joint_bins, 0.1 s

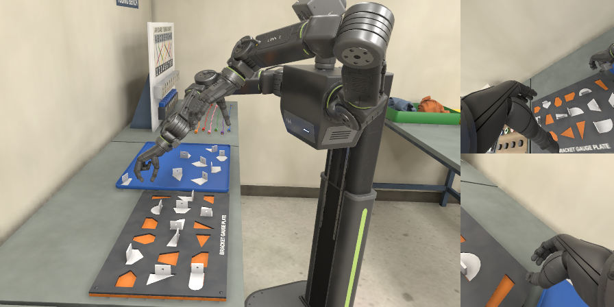R joints 85 39 -108 97 39 -51 94, 605 -132 71, 9 19 -98, 99 -14 7, 20, tips 13 23 105, 20 55 105, 5 56 105, -8 34 55, -18 32 50. L joints 142 40 -121 125 87 -66 83, 459 117 324, 0 0 -100, -100 0 0, 81, tips 13 10 103, 18 -89 104, 3 -90 105, -11 -90 102, -24 -88 86. Torso joints 761. Base. Camera 705 960 571, -32 -88 -35, -94 33 4

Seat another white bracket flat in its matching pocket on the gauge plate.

132 137 123 124 142 141 103 64 128 128 128 128 128 128 128 128 128 128 128 128 128 128 128 128 128 128 128 128 128 128 255 128 128 128 128 128 128 128 128 128 128 128 128 128 128 128 128 128 128 128
